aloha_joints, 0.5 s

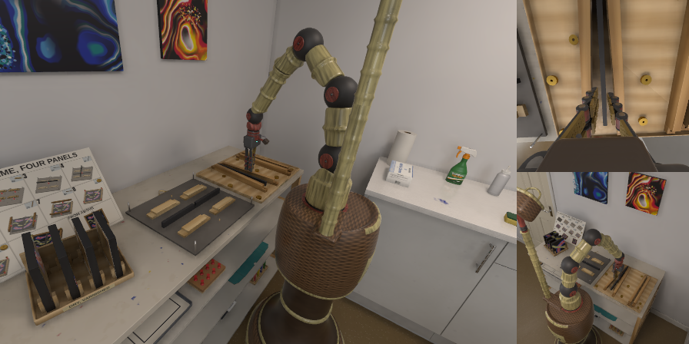R joints 20 11 31 105 0 34 -19, 487 -167 947, -1 0 -100, -2 -100 0, 19. Torso joints 259. Base. Camera -107 872 1515, 41 -79 -45, -86 -50 10
[0.351, 0.186, 0.543, 1.830, -0.005, 0.587, -0.327, 0.14, 0.259, 0.000, 0.000, 0.000]

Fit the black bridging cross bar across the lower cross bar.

[0.350, 0.198, 0.547, 1.820, -0.007, 0.575, -0.325, 0.14, 0.259, 0.000, 0.000, 0.000]
